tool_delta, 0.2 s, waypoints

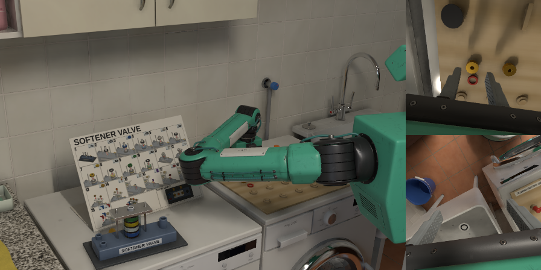R 820 653 1759, 0 100 0, -97 0 -26, 110. L 170 805 1714, 0 100 0, 89 0 46, 42. Base. Camera 869, 1 37 93, 100 -2 0

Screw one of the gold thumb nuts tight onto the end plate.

R500500500 L501499508 B500500500
